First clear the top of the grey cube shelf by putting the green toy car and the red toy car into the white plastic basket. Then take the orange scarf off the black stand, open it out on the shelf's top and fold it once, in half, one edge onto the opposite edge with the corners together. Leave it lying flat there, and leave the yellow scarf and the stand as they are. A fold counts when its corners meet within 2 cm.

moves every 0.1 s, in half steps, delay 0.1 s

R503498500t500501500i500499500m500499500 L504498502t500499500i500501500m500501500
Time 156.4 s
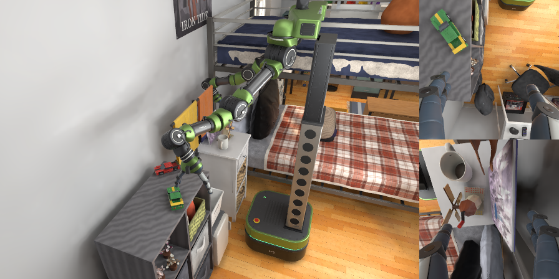C533 R508758755500600500407500538126t500425646i512574647m488574647e567671732 L479702479500600500593500462126t500575645i512426647m488426647e525645545

R504498502494496505500t500509500i500491500m500491500 Lt500491500i500509500m500509500
R503500503485488513500t500512500i500488500m500488500 L504498502500498500500t500488500i500512500m500512500
R507500505477482520500t500511500i500489500m500489500 L503498503498498501500t500489500i500511500m500511500
R507498505476480524500t500510499i500490499m500490499 Lt500489500i500511500m500511500
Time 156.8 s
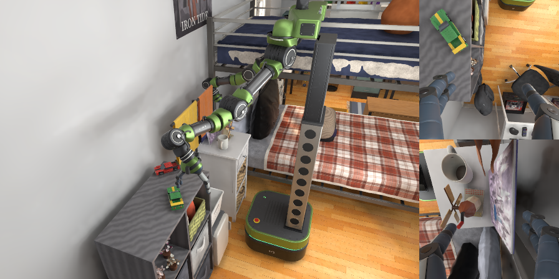C533 R508758755495600493406497533108t500436646i512562647m488562647e570673732 L479703478500600500593500463109t500564646i512438647m488438647e525645545

R510496505474480525500t500511500i500489500m500489500 L504498505500498503500t500489500i500510500m500510500
R508496503474480525500t500511500i500489500m500489500 L503498503500496503500t500491501i500507501m500507501
R507498505474480525500t500512500i500488500m500488500 Lt500499500i500502500m500502500
R507498505474478525500t500511500i500489500m500489500 L501498502498496501500t500495500i500504500m500504500
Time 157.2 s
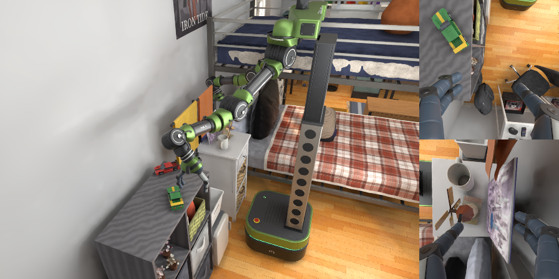C533 R509758756482596477403487523083t500449646i512549647m488549647e575677734 L479703479499600500593501465090t500554646i512446647m488446647e526645545

R505498503486488520500t500511500i500489500m500489500 L503500503498496501500t500482499i500514500m500514500
R507498502503502513500t500511500i500488500m500488500 L501500504500494503500t500497500i500502500m500502500
R506496500519516507500t500504500i500497500m500497500 L501502504500494503500t500504499i500498499m500498499
R509496498528524505500t500516497i500488498m500488498 L501500502500494503500i500494499m500494499
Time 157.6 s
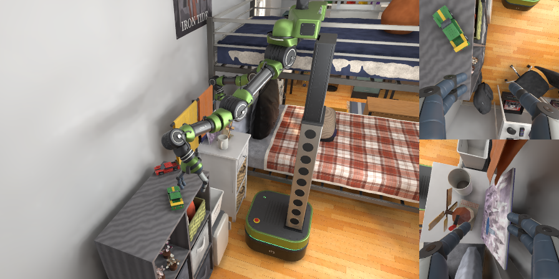C533 R509757756474593475405479521058t500461646i512537647m488537647e581681733 L478703479498600499594502467079t500548646i512452647m488452647e526645545

R506494498532526504500t500502500i500499500m500499500 L501500502500494503500
R506496498532526504500t500514497i500488498m500488498 L501500502500494503500t500502500
R504496499532526504500t500497501i500500501m500500501 L501502504500492503500
R507496499531526505500 L501502504498492501500
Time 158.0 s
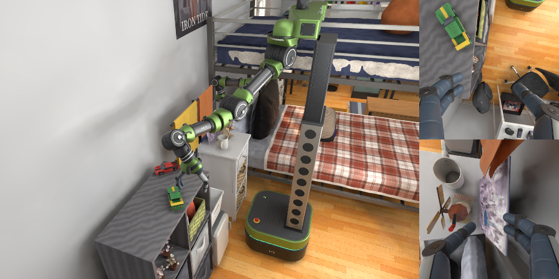C533 R509757756470595497409472530040t500472644i512529646m488529646e588687726 L478704479497600499596503471087t500553645i512448646m488448646e525644545

R510492502525522507500i500504501m500504501 L497506505497486505500
R517486507515514511500 L491510508495476510500
R526476512508508515500 L488518511496464514500
R536468514503504519500 L486520512495458515500
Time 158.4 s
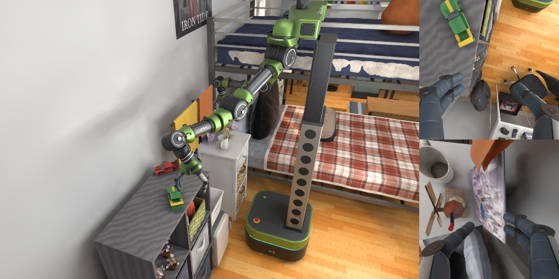C533 R511755757465593511414463536050t500466646i512533647m488533647e595691722 L476706480492600496598507483087t500553645i512448646m488448646e525645545

R546458510503504524500 L485522510495456515500
R552452505504506526500 L484522512495456515500
R557446495506506532500 L482522513496456517500
R558444484509508537500 L483522515495456515500
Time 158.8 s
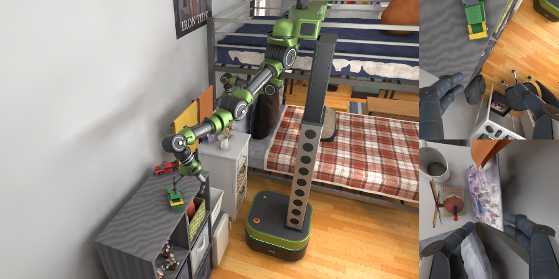C533 R519747758452586515422450537050t500466646i512533647m488533647e609696717 L472710481485598490598516509087t500553645i512448646m488448646e525645545

R554444471511506543500 L485522513496456514500
R549442459513506545500 L486520515498456513500
R539440447514504546500 L485520516498456513500
R530438437514502546500 L486518518498456513500
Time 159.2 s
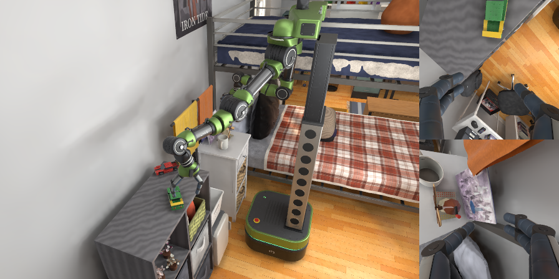C533 R527737752433570523438430535050t500466646i512533647m488533647e629699706 L469714483481597484591523534087t500553645i512448646m488448646e526646546

R519436425516498545500 L485518519498456513500
R508432416516496545500 L487516519499454511500
R496428408517494544500 L486514520499454511500
R488426401517492544500 L487514522499454511500
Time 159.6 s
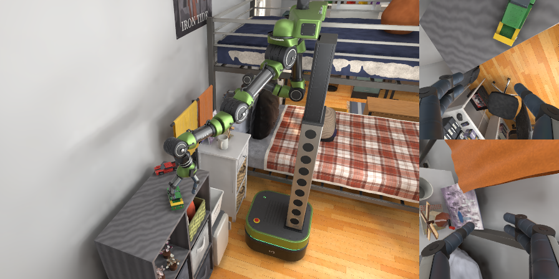C533 R528725738417548528459413527050t500466646i512533647m488533647e647697700 L466717486480595477577530557087t500553645i512448646m488448646e526649547

R480424398517490544500 L487514522499456511500
R476424396517490544500 L487512522498456510500
R471422395517490544500 L489512521499456508500
R470422393517488544500 L489510521501454510500
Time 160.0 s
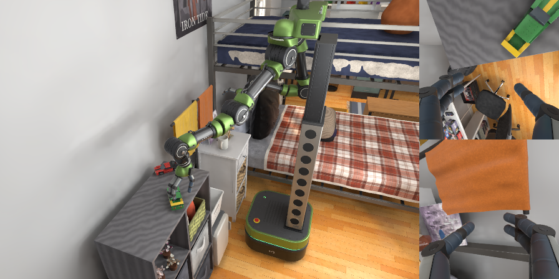C533 R523711720407523527481403516050t500466646i512533647m488533647e657694705 L463720489482594471558534574087t500553645i512448646m488448646e527654550

R469424392517486544500 L489510521501454510500
R469428392517486544500 L490510522501454510500
R470428390517486544500 L489510523501454510500
R472430392516488542500 L489508523501456510500
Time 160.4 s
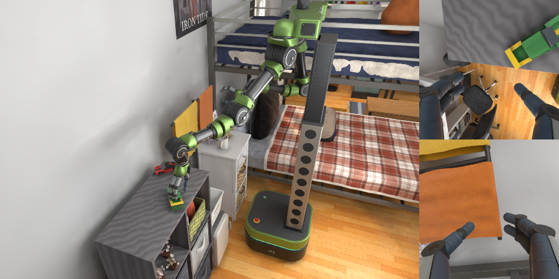C533 R517698701402496521505400505050t500466646i512533647m488533647e655695714 L461722492485593467533536587087t500553645i512448646m488448646e528657553

R477434401515488538500 L490508525502456509500
R480444414513490533500 L491508524502456509500
R486456432511492528500 L491508524504454510500
R491468450507494520500 L491508524502454511500
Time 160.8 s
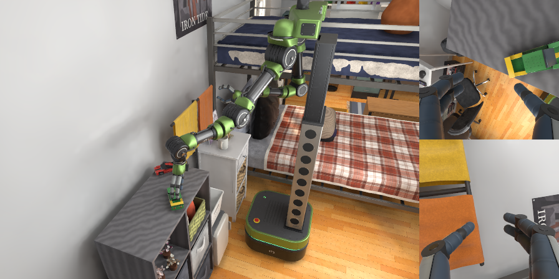C533 R513687685404475515525403497050t500466646i512533647m488533647e647696716 L459724496490593465507536593087t500553645i512448646m488448646e529661556

R496478469503496513500 L491506524501454510500
R501488486502496506500 L491506524502454509500
R503496497 L491506524502454509500
L491506524504456510500
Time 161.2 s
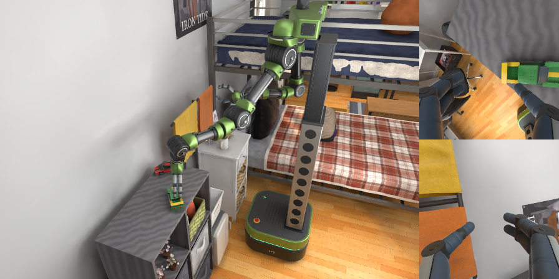C533 R512684681406469512530405496050t500466646i512533647m488533647e645697715 L457726500495593464479535591087t500553645i512448646m488448646e531665559

L493506525504456510500
L491504524504456510500
L493506525504454510500
L491506524504454510500
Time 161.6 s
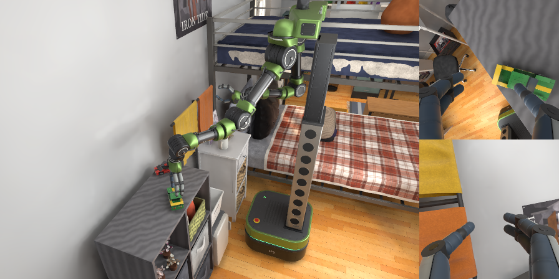C533 R512685681406469512530405496050t500466646i512533647m488533647e645697715 L455727504500594465453531583087t500553645i512448646m488448646e532668562

L493506525504454510500
L491506524504456510500
L493504522504456510500
L494506524504456510500
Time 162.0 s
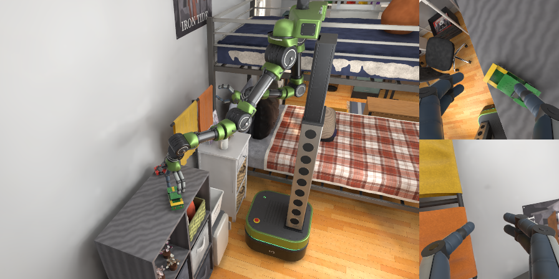C533 R512685681405469512530405496050t500466646i512533647m488533647e645697715 L453729508504595468431526568087t500553645i512448646m488448646e533672565

L494504524504454510500
L493504525504454510500
L494504524504456510500
L493504522504456510500
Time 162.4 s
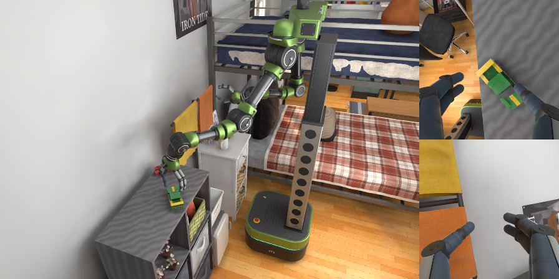C533 R512685681405469512530405496050t500466646i512533647m488533647e645697715 L452730512507596471414520547087t500553645i512448646m488448646e535674568

L494506524505456512500
L494506524505454512500
L494504524505456512500
L494504524505456512500
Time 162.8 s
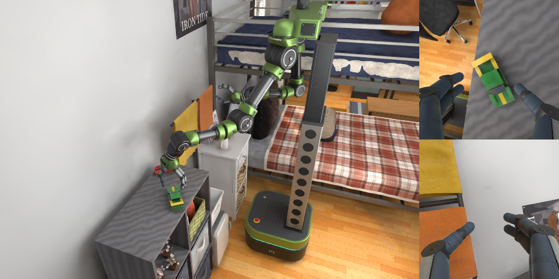C533 R512685681405469512530405496050t500466646i512533647m488533647e645697715 L450731516507597476404513523087t500553645i512448646m488448646e536677572

L494504524505456512500
L494506524505456512500
L494504524505456512500
L496506522506456510500
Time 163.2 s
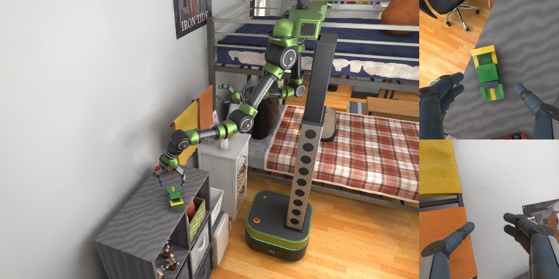C533 R512685681406469512530405496050t500466646i512533647m488533647e645697715 L449732520507598482400506497087t500553645i512448646m488448646e537679575

L494504521506460510500
L495504518504464510500
L498502515502472509500
L501500513502480506500
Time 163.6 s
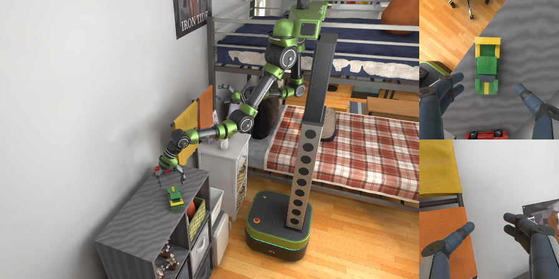C533 R512685681405469512530405496050t500466646i512533647m488533647e645697715 L447734523505599486403501475087t500553645i512448646m488448646e538680577

L501498507503488503500
hold
L501498502500498500500
hold
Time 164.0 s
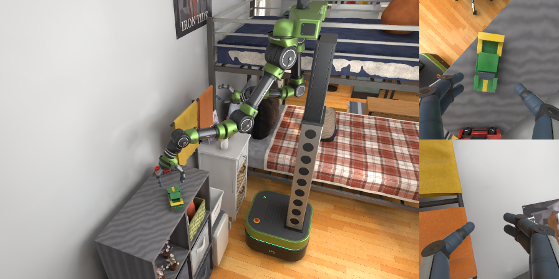C533 R512685681406469512530405496050t500466646i512533647m488533647e645697715 L447734524504599487405500470087t500553645i512448646m488448646e538681577

L504498502
hold
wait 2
R505498503 L507496502
hold
